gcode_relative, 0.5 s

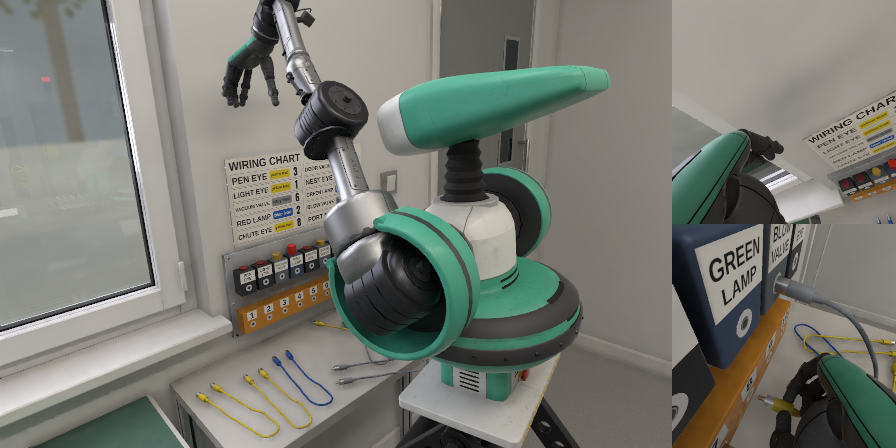R 515 -394 84, 44 4 -90, -17 -98 -12, 0, tips 18 38 105, 18 60 107, 6 45 63, -10 43 56, -22 42 51. L 515 -20 690, 3 0 -100, -100 0 -3, 96, tips 15 12 123, 21 -106 124, 4 -106 125, -13 -107 122, -28 -104 102. Base. Camera -227 649 666, 60 -75 -27, -79 -61 -5

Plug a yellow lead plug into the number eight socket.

T1 G91 G1 X4.7 Y-1.5 Z0.7 A0.2 B1.1 C0.1 S0.0
